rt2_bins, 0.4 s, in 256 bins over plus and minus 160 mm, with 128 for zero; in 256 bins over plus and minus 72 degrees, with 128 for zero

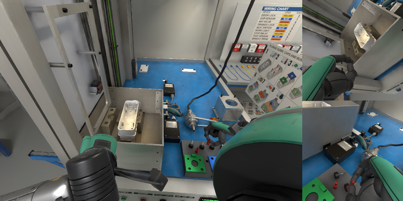R 250 -495 918, 12 32 -94, 95 -31 1, 0, tips 18 36 106, 19 53 108, 7 45 63, -10 43 56, -22 42 51. L 320 -64 1073, 27 24 -93, -83 55 -10, 0, tips 33 -78 95, 29 -110 121, 5 -40 64, -10 -37 59, -22 -38 54. Base. Head -36 36. Camera 83 -51 1437, 65 -47 -60, -58 -81 2

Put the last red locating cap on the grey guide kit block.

0 118 122 101 129 129 123 254 128 127 128 128 129 128 127 127 130 128 127 131 129 127 131 128 129 128 128 128 128 255 128 128 128 128 128 128 128 128 128 128 128 128 128 128 128 128 128 128 128 128
